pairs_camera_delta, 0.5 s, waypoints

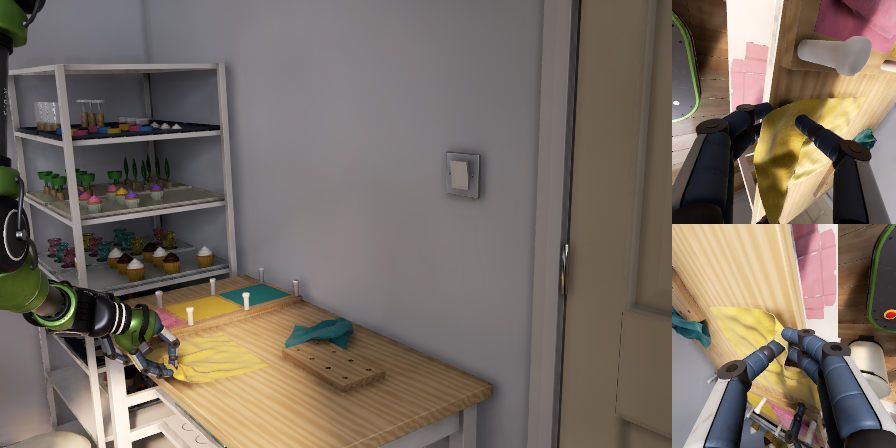R -337 285 1337, 38 74 55, -76 59 -26, 0, tips 0 -6 147, 12 6 147, -12 5 149. L -446 284 1493, 47 76 45, 60 -65 46, 25, tips 0 21 145, 12 -21 146, -12 -20 147. Base. Camera 1383, -3 -98 -21

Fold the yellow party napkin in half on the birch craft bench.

R: position x=+0 y=+2 z=+1 thumb thumb_x=+0 thumb_y=+13 thumb_z=-6 index index_x=+0 index_y=-7 index_z=-3 middle middle_x=+0 middle_y=-12 middle_z=-5 | L: position x=+2 y=-3 z=-2 grip=-1 thumb thumb_x=+0 thumb_y=-1 thumb_z=+0 index index_x=+0 index_y=+0 index_z=+0 middle middle_x=+0 middle_y=+0 middle_z=+0 | base forward=+0 left=+0 turn_left=+0.0
